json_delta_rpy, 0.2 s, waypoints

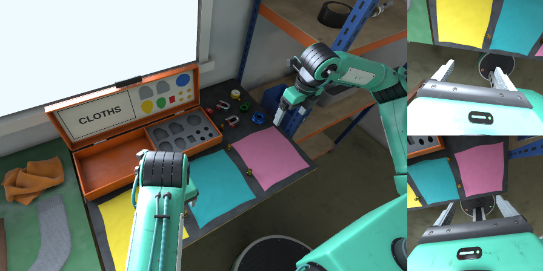R 496 -44 303, 0 0 -100, 0 -100 0, 99. L 391 422 279, 0 0 -100, 0 -100 0, 99. Base. Camera 208 468 842, 50 -32 -80, -47 -88 6

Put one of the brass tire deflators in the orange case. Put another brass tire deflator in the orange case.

{"right": {"position": {"x": -3.3, "y": 12.5, "z": -28.7}, "grip": 0.82}, "left": {"position": {"x": 8.5, "y": -7.6, "z": -27.1}, "rotation": {"roll": -0.1, "pitch": 0.1, "yaw": 0.0}, "grip": 0.82}}
